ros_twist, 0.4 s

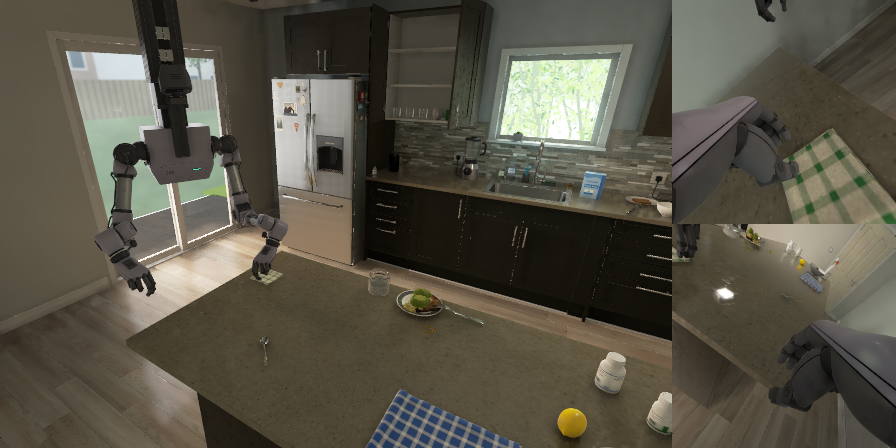R 530 -279 122, 0 6 -100, 86 51 3, 36, tips 15 21 124, 23 72 125, 5 73 125, -11 40 66, -27 37 60. L 516 181 37, 0 -2 -100, -41 91 -2, 32, tips 15 -24 124, 23 -70 125, 5 -70 125, -11 -40 66, -27 -37 60. Base. Camera 1887 -315 852, -78 51 -37, 54 84 0

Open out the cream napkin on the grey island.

right_twist: {linear: {x: 0.000, y: 0.000, z: 0.000}, angular: {x: 0.00, y: 0.00, z: 0.00}}
right_gripper: {position: 0.036}
right_thumb: {thumb_x: 0.000, thumb_y: 0.000, thumb_z: 0.000}
right_index: {index_x: 0.000, index_y: 0.000, index_z: 0.000}
right_middle: {middle_x: 0.000, middle_y: 0.000, middle_z: 0.000}
right_ring: {ring_x: 0.000, ring_y: 0.000, ring_z: 0.000}
right_little: {little_x: 0.000, little_y: 0.000, little_z: 0.000}
left_twist: {linear: {x: 0.001, y: 0.001, z: -0.042}, angular: {x: 0.00, y: 0.00, z: 0.00}}
left_gripper: {position: 0.032}
left_thumb: {thumb_x: 0.000, thumb_y: 0.000, thumb_z: 0.000}
left_index: {index_x: 0.000, index_y: 0.000, index_z: 0.000}
left_middle: {middle_x: 0.000, middle_y: 0.000, middle_z: 0.000}
left_ring: {ring_x: 0.000, ring_y: 0.000, ring_z: 0.000}
left_little: {little_x: 0.000, little_y: 0.000, little_z: 0.000}
cmd_vel: {linear: {x: 0.000, y: 0.000}, angular: {z: 0.000}}
